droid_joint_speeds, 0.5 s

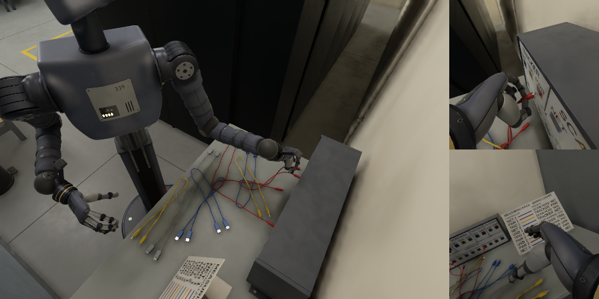R joints -43 7 9 138 74 -43 -2, 314 -115 242, 22 86 -46, 97 -14 20, 96, tips 15 -12 123, 21 106 124, 4 106 125, -13 107 122, -28 104 102. L joints -1 15 25 106 -27 -91 102, 396 566 154, 40 24 -88, 52 -86 0, 0, tips 19 -36 106, 21 -56 109, 6 -46 61, -10 -44 55, -22 -42 50. Torso joints 882. Base. Camera 777 26 979, -56 30 -77, 44 90 3

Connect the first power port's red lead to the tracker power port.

[0.00, 0.00, 0.00, 0.00, 0.00, 0.00, 0.00, 0.00, 0.000, 0.000, 0.000, 0.000, 0.000, 0.000, 0.000, 0.000, 0.000, 0.000, 0.000, 0.000, 0.000, 0.000, 0.000, 0.03, 0.01, 0.00, -0.03, 0.00, 0.00, -0.01, 1.00, 0.000, 0.000, 0.000, -0.001, 0.002, -0.003, 0.000, 0.000, 0.002, 0.000, 0.000, 0.002, 0.001, 0.000, 0.002, 0.000, 0.000, 0.000, 0.000]
